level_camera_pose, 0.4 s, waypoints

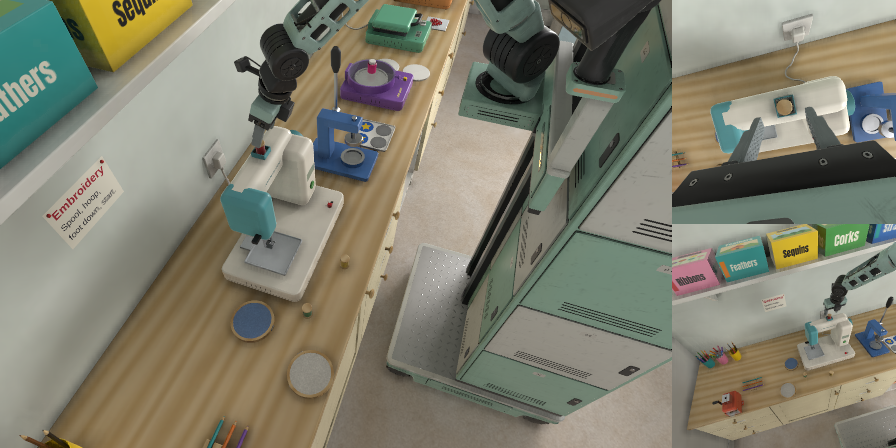R -167 632 736, -32 94 11, 33 0 94, 58. Camera 966, 0 80 60, 100 0 0
R458658434468594511533500594058

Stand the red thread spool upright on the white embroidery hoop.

R458660434468594511533500594055
